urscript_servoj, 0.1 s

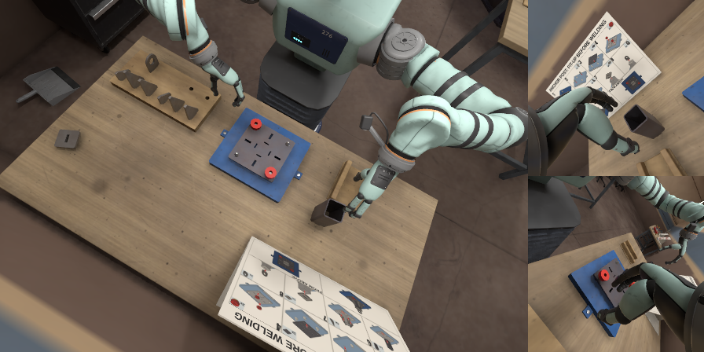R joints 87 73 -48 121 -89 79 124, 443 -114 133, 16 2 -99, -14 99 0, 44, tips 13 11 104, 18 68 105, 3 68 105. L joints 91 88 -48 117 111 -104 93, 533 281 185, 0 0 -100, -99 -13 0, 68, tips 13 1 104, 17 -79 105, 3 -80 105. Torso joints 142. Base. Camera 771 111 690, -32 -5 -95, -49 87 12
servoj([1.5126, 1.2826, -0.8322, 2.1086, -1.5542, 1.3788, 2.1674]) # right
rq_move(114) # right
set_thumb([0.013, 0.011, 0.104]) # right
set_index([0.018, 0.068, 0.105]) # right
set_middle([0.003, 0.068, 0.105]) # right
servoj([1.5908, 1.5374, -0.8424, 2.0495, 1.9328, -1.8135, 1.6155]) # left
rq_move(40) # left
set_thumb([0.013, 0.001, 0.104]) # left
set_index([0.017, -0.079, 0.105]) # left
set_middle([0.003, -0.080, 0.105]) # left
set_torso([0.142])
set_base([0.000, 0.000, 0.0000])

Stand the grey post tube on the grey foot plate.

servoj([1.4502, 1.3878, -0.7882, 2.1350, -1.5383, 1.3369, 2.1241]) # right
servoj([1.5573, 1.5085, -0.8496, 2.0281, 1.8708, -1.7796, 1.5973]) # left
set_index([0.017, -0.080, 0.105]) # left
set_middle([0.004, -0.080, 0.105]) # left
set_base([0.000, 0.000, -0.0003])
